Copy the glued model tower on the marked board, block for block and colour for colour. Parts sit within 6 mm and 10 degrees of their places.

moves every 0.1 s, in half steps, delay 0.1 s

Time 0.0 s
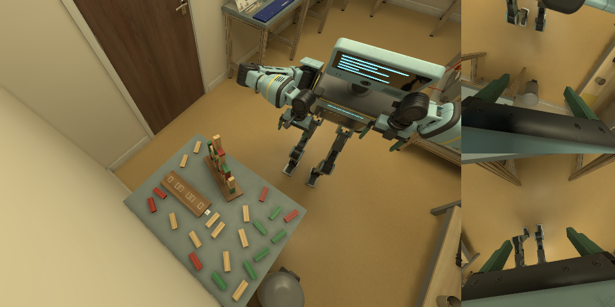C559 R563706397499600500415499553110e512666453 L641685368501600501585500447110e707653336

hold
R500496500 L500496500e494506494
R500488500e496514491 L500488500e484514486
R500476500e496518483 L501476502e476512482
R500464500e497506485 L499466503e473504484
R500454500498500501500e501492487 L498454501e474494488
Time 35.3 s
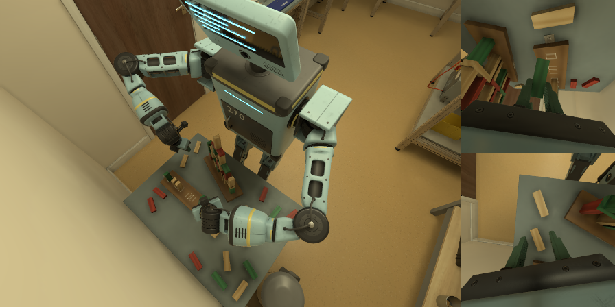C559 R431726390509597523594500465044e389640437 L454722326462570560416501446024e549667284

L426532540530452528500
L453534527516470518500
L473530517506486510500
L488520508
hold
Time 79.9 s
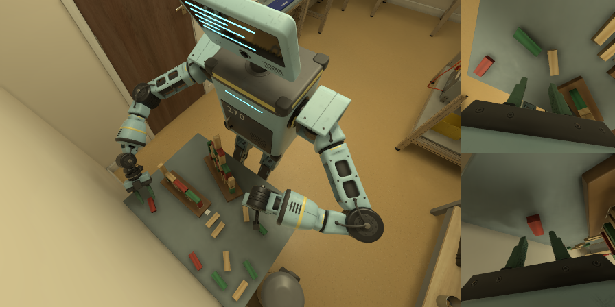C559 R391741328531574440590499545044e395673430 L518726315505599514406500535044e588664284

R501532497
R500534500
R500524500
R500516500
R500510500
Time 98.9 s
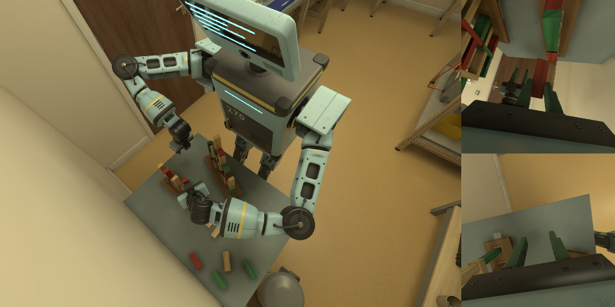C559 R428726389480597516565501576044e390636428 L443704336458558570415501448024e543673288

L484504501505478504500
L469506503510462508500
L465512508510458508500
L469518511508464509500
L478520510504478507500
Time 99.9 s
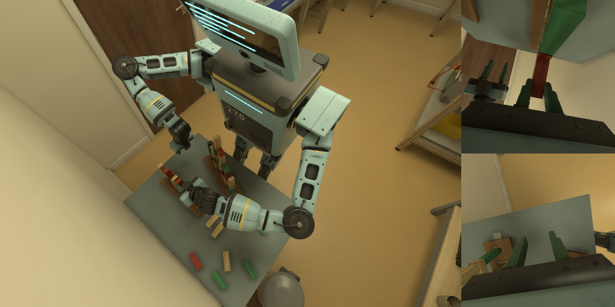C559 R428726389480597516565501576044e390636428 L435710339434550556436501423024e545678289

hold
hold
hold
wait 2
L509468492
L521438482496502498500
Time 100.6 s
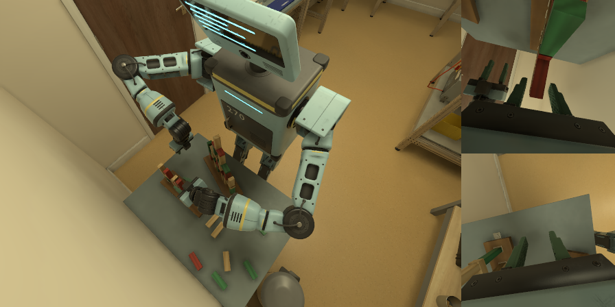C559 R428726389480597516565501576044e390636428 L435711339434550556436501423044e545678289

L536442460479508490500
L553472442460514478500
L566508417441520467500
L573536399429524460500
L575550388426524459500
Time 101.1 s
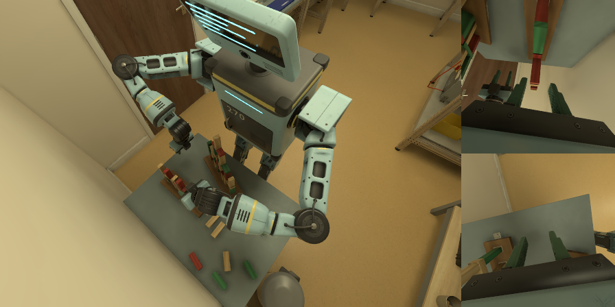C559 R428726389480597516565501576044e390636428 L446702326448573545428491431044e549661283

L576552385430524462500
L576554385433524462500e495456496
L574554386434522464500e494464499
L572556390434522464500e491480501
L570558391434522464500e488492503
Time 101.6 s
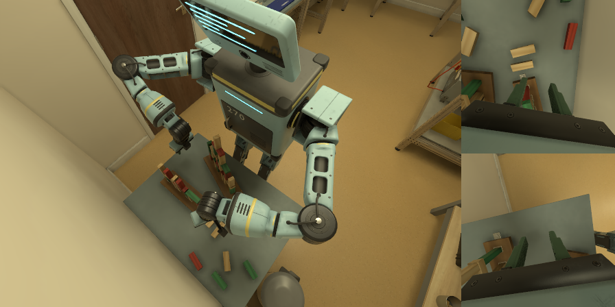C559 R428726389480597516565500576044e390636428 L466716296483598495411482458044e549648281

L567566397435520466500e482506505
L560568405438520466500e474518507
L545570429447518470500e467530512
L529564453459514477500e465536513
L515550476474510486500e473532513
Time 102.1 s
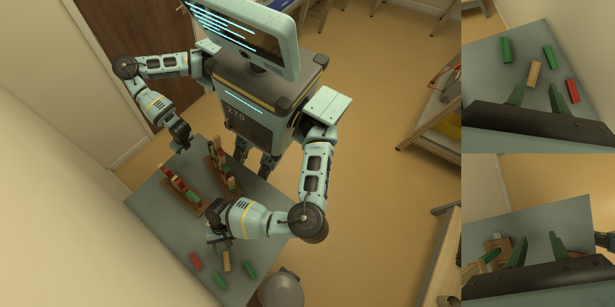C559 R428726389480597516565500576044e390636428 L482733270505583444402495483044e544651282

L508540490487504494500e482526509
L502520496494502499500
L503510501
hold
hold
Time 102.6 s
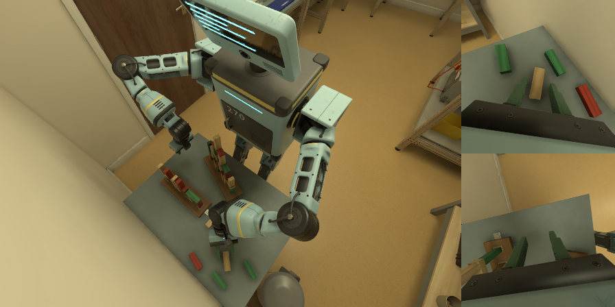C559 R428726389480597516565501576044e390636428 L484741267508575434401500488044e540656284

L500516500
L500532500
L500534500
L500524500
L500516500
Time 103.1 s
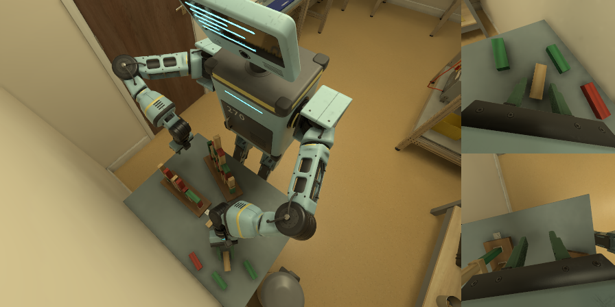C559 R428726389480597516565501576044e390636428 L484747266508575434401500488044e539659285

L500510500
hold
hold
L500500500500500500471
hold
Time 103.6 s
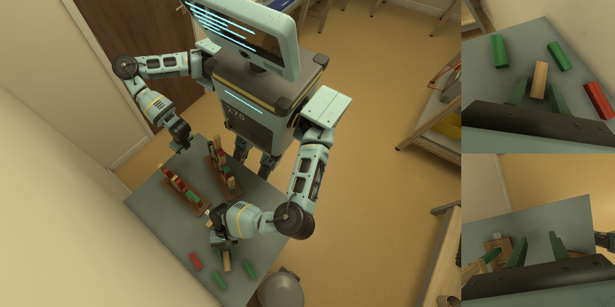C559 R428726389480597516565501576044e390636428 L484749267508575434401500488043e538661286

hold
hold
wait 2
L500472500
L498440504503498501500
L490420514514492507500
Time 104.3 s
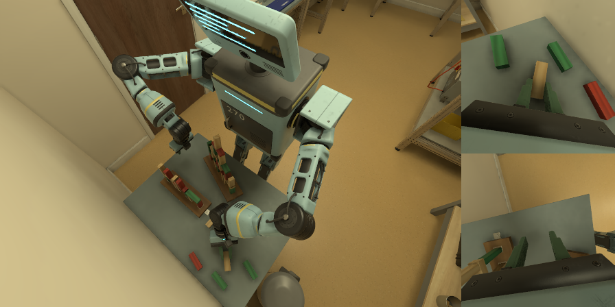C559 R428726389480597516565500576044e390636428 L484747267508575434401500488024e539660285

L483418532531486516500e532444484
L468420561548480526500e534450486
L452424588561476532500
L441434604567472533500
L432438613569472537500
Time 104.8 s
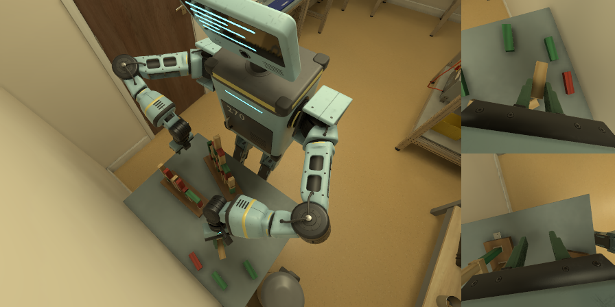C559 R428726389480597516565500576044e390636428 L478725280500593463405489472024e547648281

L431446618570472538500
L430446621571470537500e513524499
L428448622575468540500e514536500
L428452617576468541500e517552504
L437468595569472537500
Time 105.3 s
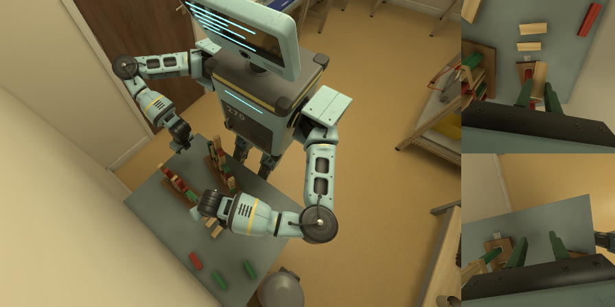C559 R428726389480597516565501576044e390636428 L457708314465590526424489436024e552656281

L450486570554478529500
L464508547536486520500
L475518528519492511500
L487514513
L496506505
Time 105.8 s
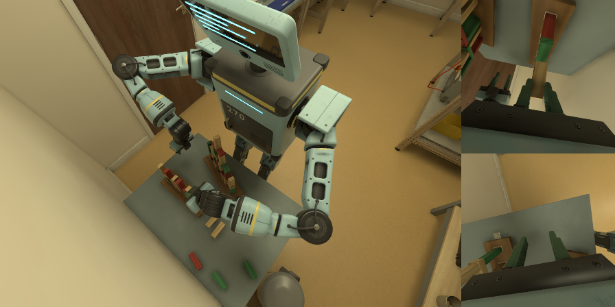C559 R428726389480597516565501576044e390636428 L447707328444568548435501424024e552666283

hold
hold
L497510502
L494518506
L496518505
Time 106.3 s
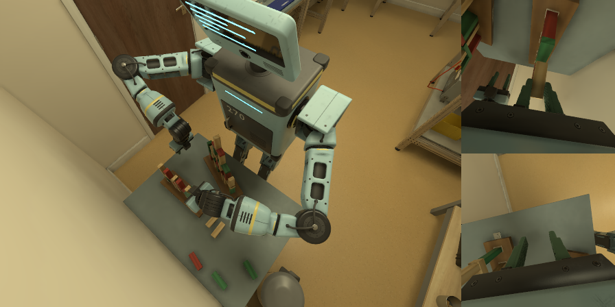C559 R428726389480597516565501576044e390636428 L446708329444567548436501423024e552667284

L499512498
L499508498
L500504500500500500520
L501502502
hold
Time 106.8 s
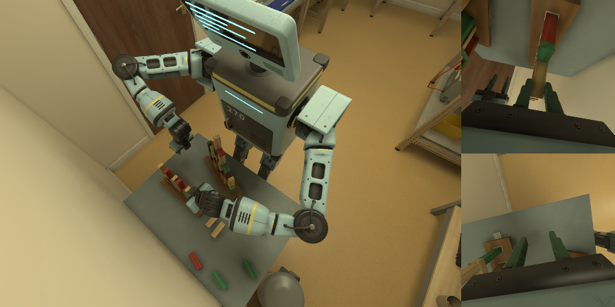C559 R428726389480597516565501576044e390636428 L446711329444567548436501423032e551669284

hold
hold
hold
L509468492
L518438484497504499500
L532446475483526499500
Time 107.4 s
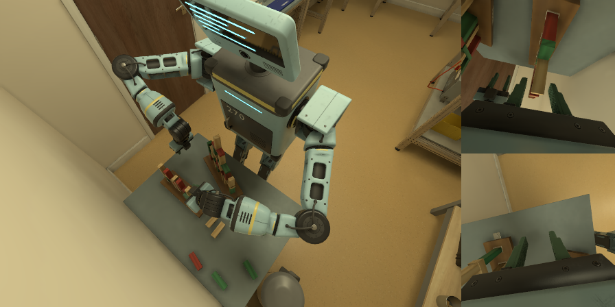C559 R428726389480597516565500576044e390636428 L447707328444567548436501424044e552668284

L542480473469552496494
L543518467456574495500
L543548467447586496500
L546570464445592495500
L547582458442592495500
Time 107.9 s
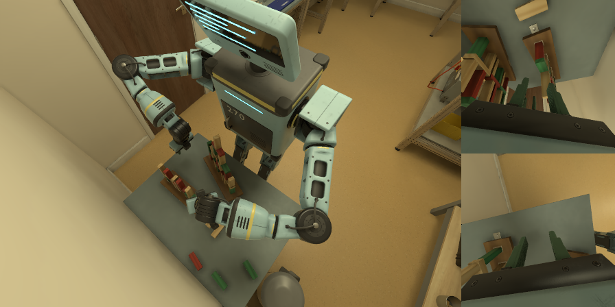C559 R428726389480597516565500576044e390636428 L458709320474586544404483476038e549660282

L546596456442590495500
L541604457445588495500
L531598463455574496500
L519586474466556498500e481512507
L512566485478534500500
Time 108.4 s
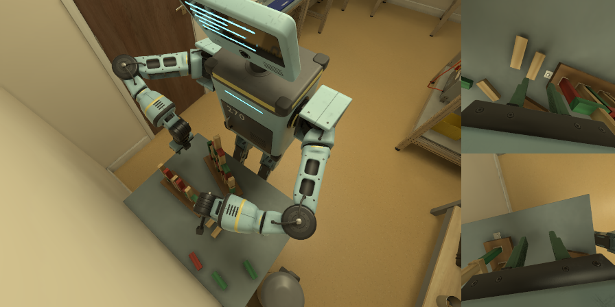C559 R428726389480597516565501576044e390636428 L468734309499600509417494556038e542662285

L506544494488516500500
L501522497494506499500
hold
hold
hold
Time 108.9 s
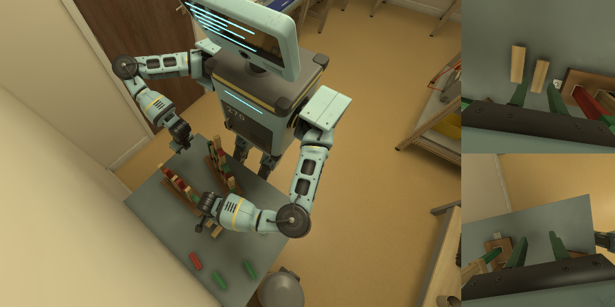C559 R428726389480597516565501576044e390636428 L469743308500600500424500566038e539664286

L501516502
L501532502501498502500
L500534500
L499524498
L500516500
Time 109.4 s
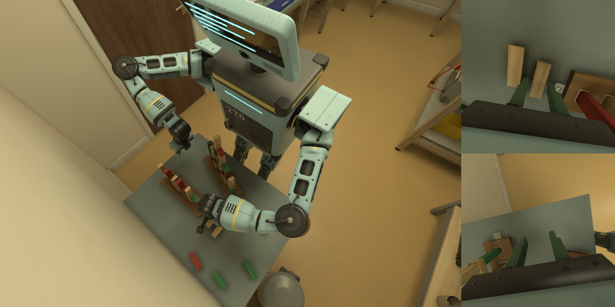C559 R428726389480597516565501576044e390636428 L469748308500600501424499565038e539667287

L500510500
hold
hold
L500500500500500500477
hold
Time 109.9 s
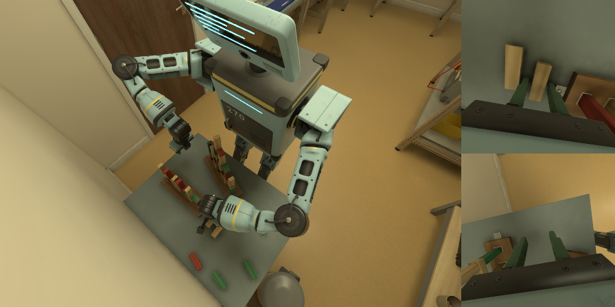C559 R428726389480597516565501576044e390636428 L469750308500600501424499565038e539668287

hold
hold
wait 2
L500470500
L501438502500502500500
L503416512500510500500
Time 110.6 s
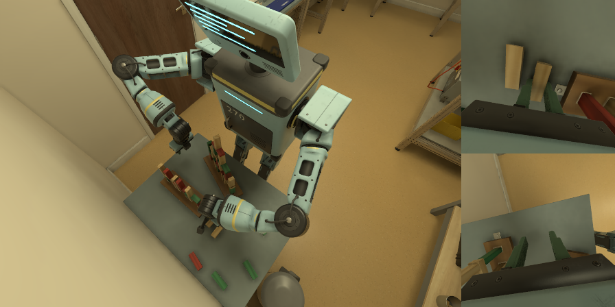C559 R428726389480597516565500576044e390636428 L469746308499600501424499565024e540665286

L508408528502522499500
L509398547502536499500
L509394566499548498500e488438496
L501394575499560498500
L489396579502568499500
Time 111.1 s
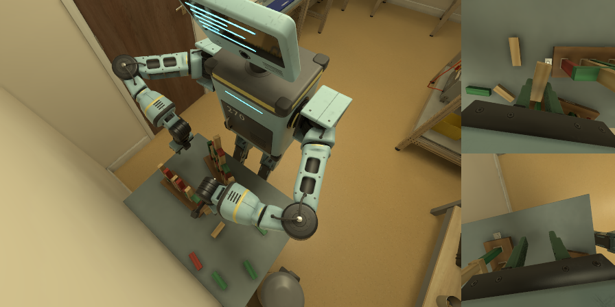C559 R428726389480597516565500576044e390636428 L472722318499600501443499582024e540654284

L469402577502576499500
L448406567500584500500
L422420545500590500500
L404438524500590500500
L407468500500580500500
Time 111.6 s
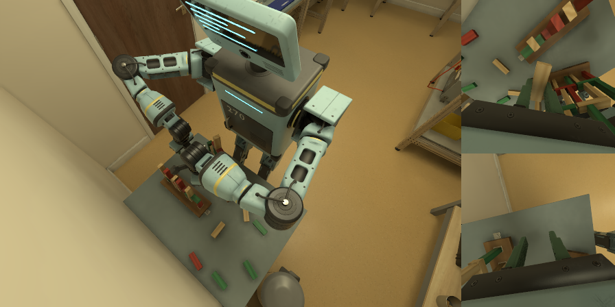C559 R428726389480597516565501576044e390636428 L461697335500600501513499599024e524640291

L421494484501564502500
L448514481499544503500
L470524486499528503500
L487520491498514501500
hold
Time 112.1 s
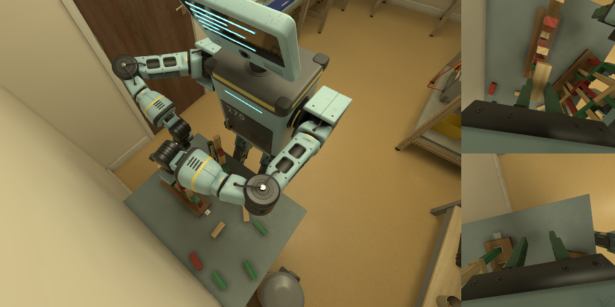C559 R428726389480597516565501576044e390636428 L442695333500600502563498578024e512641300

L499500498
hold
hold
hold
L499520498
L498536497500502500500
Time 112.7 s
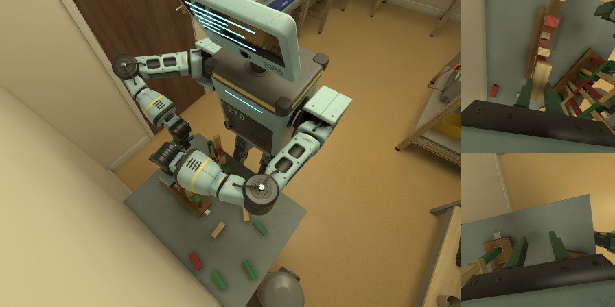C559 R428726389480597516565501576044e390636428 L442696333500600501563499578024e512641300

L499536498
L499524498
L500518500
L499512503
L499508503
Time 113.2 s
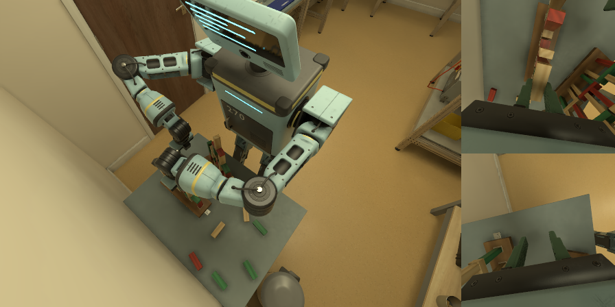C559 R428726389480597516565501576044e390636428 L442704333500600501564499577024e512645300

L500504500500500500520
hold
hold
hold
hold
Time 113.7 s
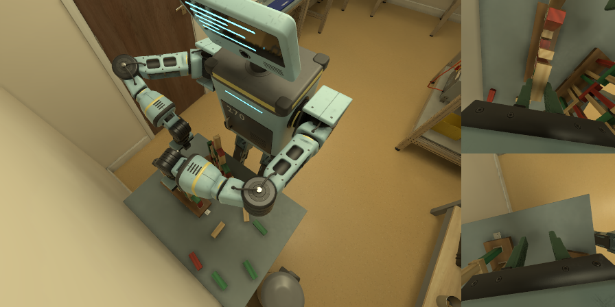C559 R428726389480597516565501576044e390636428 L442704333500600501564499577026e512646300

hold
hold
L500502500
hold
hold
hold
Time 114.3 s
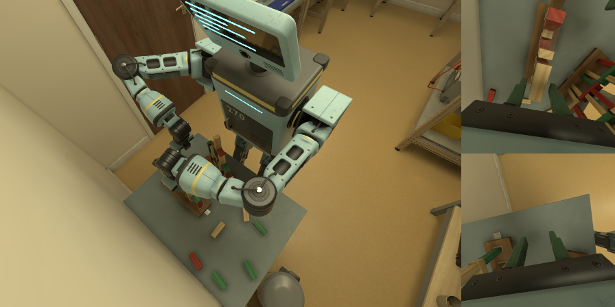C559 R428726389480597516565501576044e390636428 L442705333500600501564499577044e512646300

L500466500
L502436496500496500500
L511434484494472509500
L527456464486446516500
L544484439481426522500
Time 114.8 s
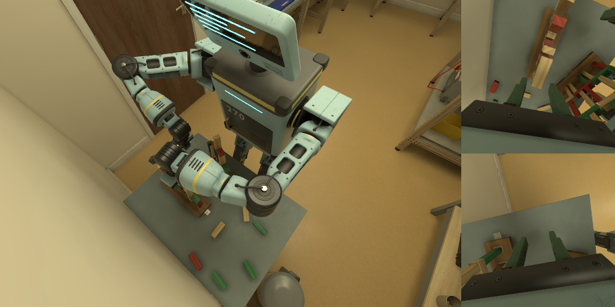C559 R428726390480597516565501576044e390636428 L443694330496600497552504585044e513640298

L560510419477414524500
L570528410477410524500
L577534405477412524500
L581540403477414524500e571510466
L583542404479416523500e567516471
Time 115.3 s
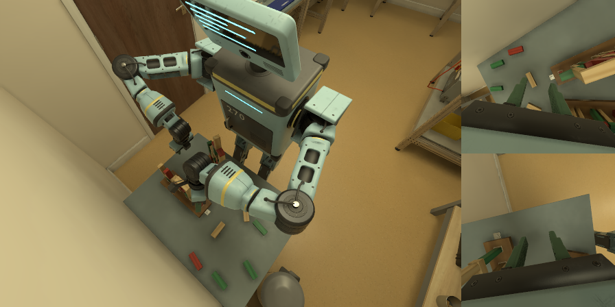C559 R428726389480597516565501576044e390636428 L461698307488594469473527592044e532638287

L583544407479418523500e561526477
L583548407479418523500e557534482
L582550409479420523500e552536488
L581554412479420523500e547540491
L581558415479420523500e541544493
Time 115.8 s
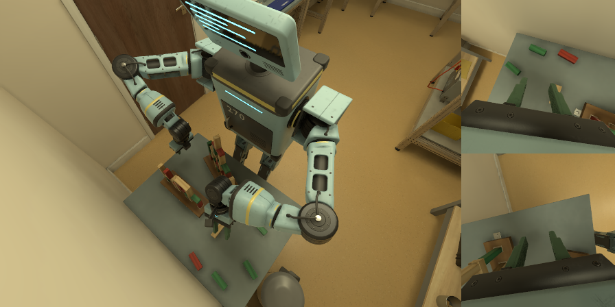C559 R428726389480597516565501576044e390636428 L484711282502584446413528540044e549645281

L580566418478418521500e534548497
L576574423478418521500e524554504
L568576432479420523500e516552506
L554578451482432521500
L536570467484446515500
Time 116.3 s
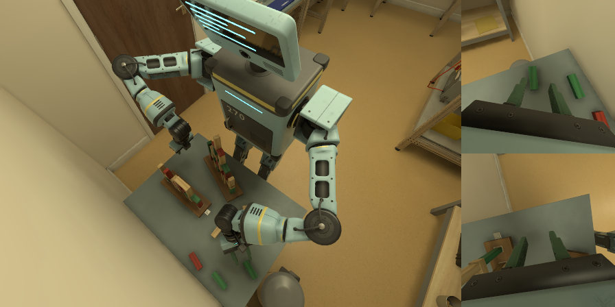C559 R428726389480597516565500576044e390636428 L505733261531576443409507459044e558662281

L518552484489466509500
L507538496496484505500
L502520499
hold
L500500500500500500500
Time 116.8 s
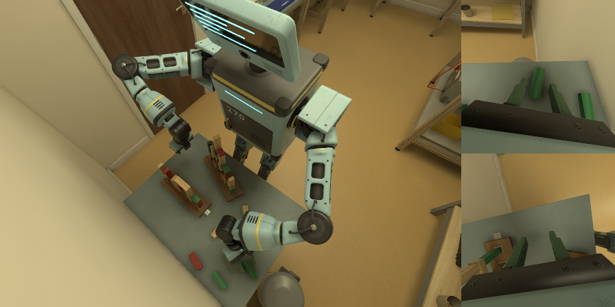C559 R428726389480597516565501576044e390636428 L507741258537575445417500444044e556667283

L498500501
L498504501
L500516500
L500530500
L500532500
L500526500
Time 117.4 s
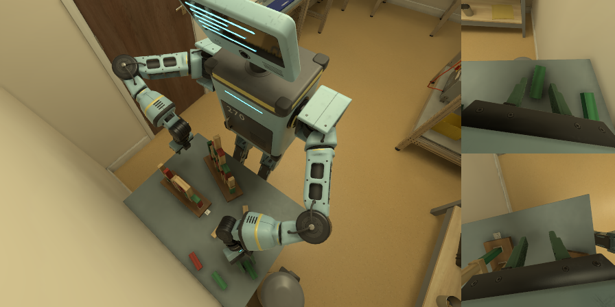C559 R428726389480597516565501576044e390636428 L507746258538575445417500444044e555670284

L500516500
L500508500
L500504500
hold
hold
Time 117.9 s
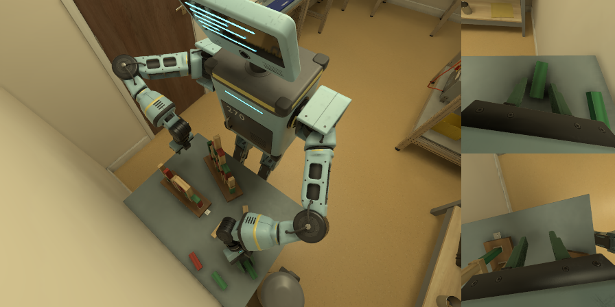C559 R428726389480597516565501576044e390636428 L507749258538575445417500444044e554671284

L498500501500500500471
hold
hold
hold
hold
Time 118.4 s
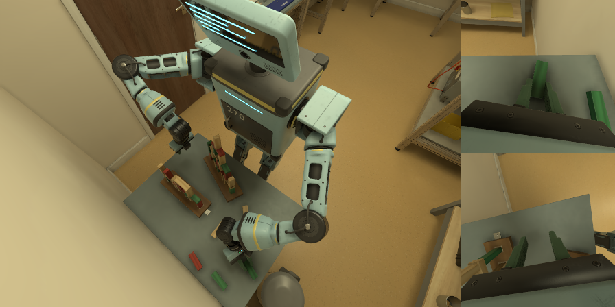C559 R428726389480597516565501576044e390636428 L507749258538575445417500444024e554671284

hold
L500470500
L499440503502500503500
L488420515514498510500e525452484
L475418535528494518500e524452485
L453420561542490528500e521460489
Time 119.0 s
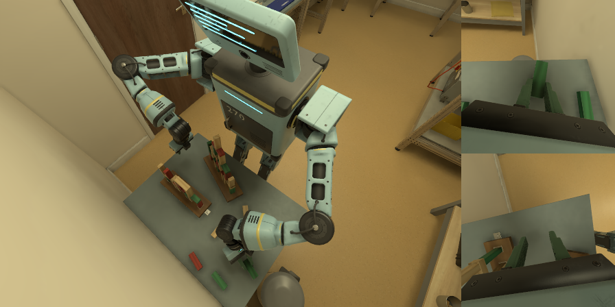C559 R428726389480597516565501576044e390636428 L506738260535578448417499444024e558666282

L434430585552488536500
L419434600555488541500
L414442607554488544500
L411448609554488544500
L409452610554486546500
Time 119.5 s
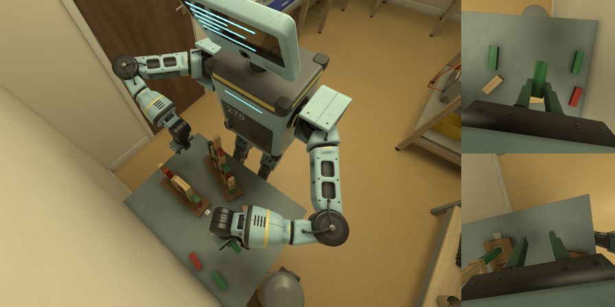C559 R428726389480597516565501576044e390636428 L488719282508599490423500436024e561660281

L408452612555486548500e500524504
L409452610554488551500e503532508
L418460598548488550500e506542510
L433470576541488542500
L452484555530492533500
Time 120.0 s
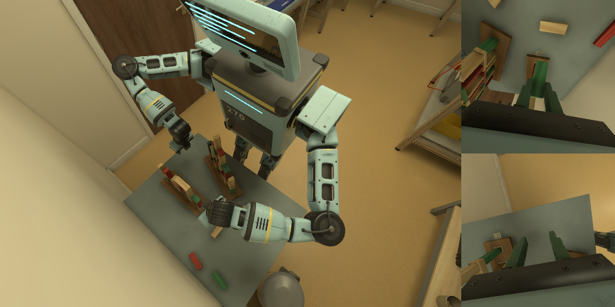C559 R428726389480597516565501576044e390636428 L465706311465587534431500427024e561667282

L466492536521494525500
L481498519513496513500
hold
L498500501
hold
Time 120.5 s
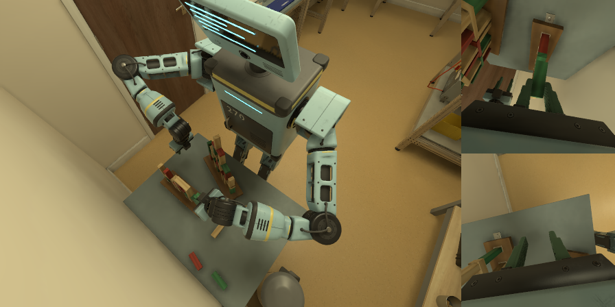C559 R428726389480597516565501576044e390636428 L457704319448572546435501424024e562674284

L498504501501500502500
L487512513504498507500
L476520522509498511500
L477524520508498509500
L486522511
